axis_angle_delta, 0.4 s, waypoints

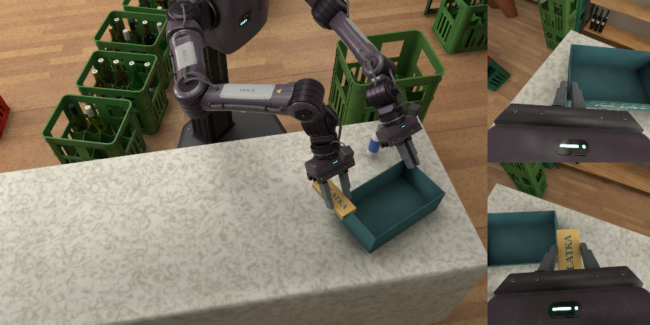R 692 -392 137, 51 -27 -82, -35 -93 9, 45. L 787 -144 86, 71 -27 -65, -36 -93 0, 10. Camera 887 -965 1083, -39 45 -81, 80 60 -5

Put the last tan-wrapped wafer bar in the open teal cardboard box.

right position: 0.7 0.6 0.0; gripper: 3.9
left position: 0.0 0.1 0.0; rotation: -0.10 -0.99 0.04 0.4; gripper: 0.1
